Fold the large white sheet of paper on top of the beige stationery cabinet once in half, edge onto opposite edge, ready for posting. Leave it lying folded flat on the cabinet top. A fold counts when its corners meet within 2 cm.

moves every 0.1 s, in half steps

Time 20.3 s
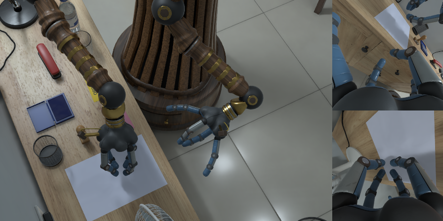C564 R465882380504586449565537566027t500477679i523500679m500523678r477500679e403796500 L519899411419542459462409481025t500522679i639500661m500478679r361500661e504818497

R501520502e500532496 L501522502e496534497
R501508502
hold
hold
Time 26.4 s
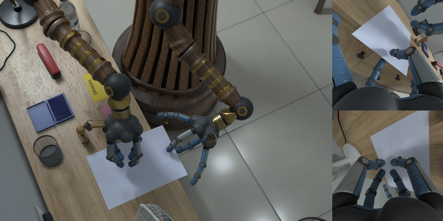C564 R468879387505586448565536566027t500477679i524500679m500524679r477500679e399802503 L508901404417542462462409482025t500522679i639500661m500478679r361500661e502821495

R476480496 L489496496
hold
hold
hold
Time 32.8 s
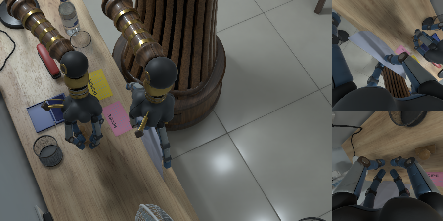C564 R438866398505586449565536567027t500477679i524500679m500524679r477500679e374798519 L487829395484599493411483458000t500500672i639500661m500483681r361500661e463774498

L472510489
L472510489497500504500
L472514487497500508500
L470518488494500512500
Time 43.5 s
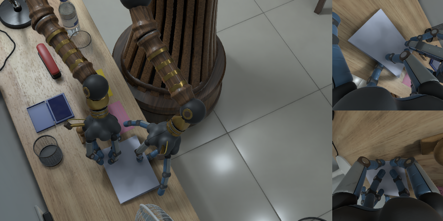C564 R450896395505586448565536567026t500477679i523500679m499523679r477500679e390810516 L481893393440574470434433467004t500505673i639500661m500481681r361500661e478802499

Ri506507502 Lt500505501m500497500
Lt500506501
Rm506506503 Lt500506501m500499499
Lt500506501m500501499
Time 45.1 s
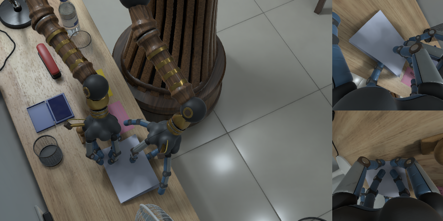C564 R450896395505586448565537566027t500477679i523501679m500524679r477500679e390810516 L481891393440574470434433467035t500534679i639500661m500480679r361500661e478801500

Rm507506503 L518496509
Ri508506503 L529496515
L541494520
L552492526
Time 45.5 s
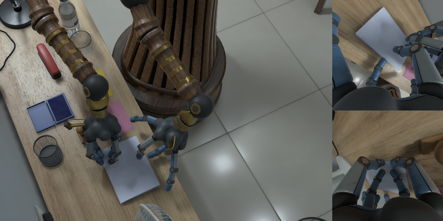C564 R450896395505586448565537566027t500477679i523500679m500524679r477500679e390810516 L488890396440574470434433467035t500534679i639500661m500480679r361500661e478803501

L564488532
Ri507505503 L572480534e510508493
L580470537
R502506504m506506503 L583464540
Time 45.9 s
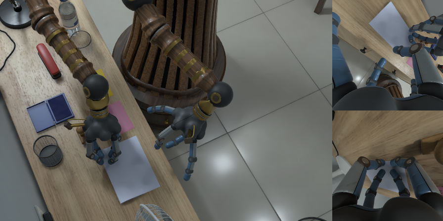C564 R450896395505586448565536566027t500477679i523500679m500523679r477500679e390810516 L504885404440574470434433467035t500534679i639500661m500480679r361500661e480805501

R502502504 L581456539
R502490504i507505503 L570454535
R500474504 L555462527
R499454503m502504501 L535474517
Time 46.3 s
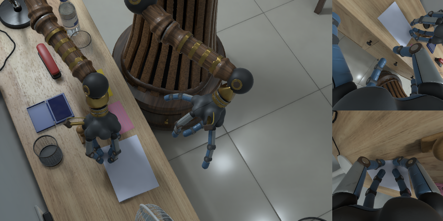C564 R450892395505586449565536567032t500477679i530505682m506529681r477500679e389809516 L518877411440574470434433467035t500534679i639500661m500480679r361500661e482807499

R501434502i497497498m496497498 L515486508
R498420505i494495497m494495497e474466488 L504496503
R490410511
R477412526m498497499
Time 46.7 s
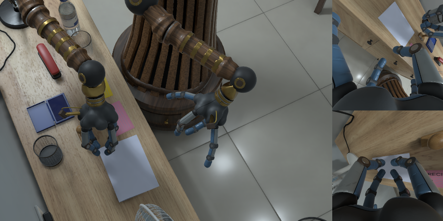C564 R448874397505585448565537566028t500477679i525501679m500525679r477500679e383803515 L519876411440574470434433467035t500534679i639500661m500480679r361500661e483807499

R461420548
R446432563
R437446572
R440462569503498501500
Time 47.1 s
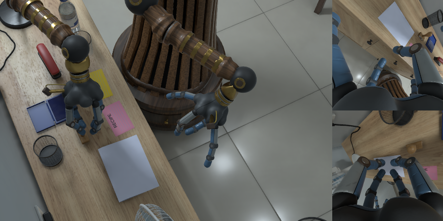C564 R436861411505585448565537566027t500477679i524500679m500523679r477500679e369800527 L519876411440574470434433467035t500534679i639500661m500480679r361500661e483807498

R453476555
R471488536
R488494517
hold
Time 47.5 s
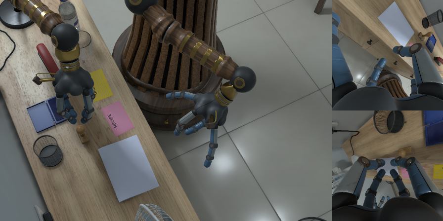C564 R431858417505586449565536567027t500477679i524500679m500523679r477500679e363799535 L519876411440574470434433467035t500534679i639500661m500480679r361500661e483807498

hold
hold
hold
hold
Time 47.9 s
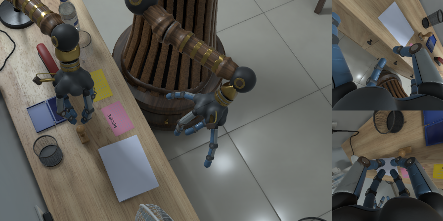C564 R431858417505586449565536567027t500477679i524500679m500523679r477500679e363799535 L519876411440574470434433467035t500534679i639500661m500480679r361500661e483807499

hold
hold
hold
hold
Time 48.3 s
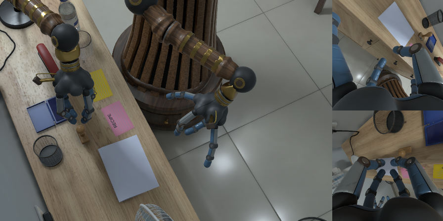C564 R431858417505586449565536567027t500477679i524500679m500523679r477500679e363799535 L519876411440574470434433467035t500534679i639500661m500480679r361500661e483807499

done
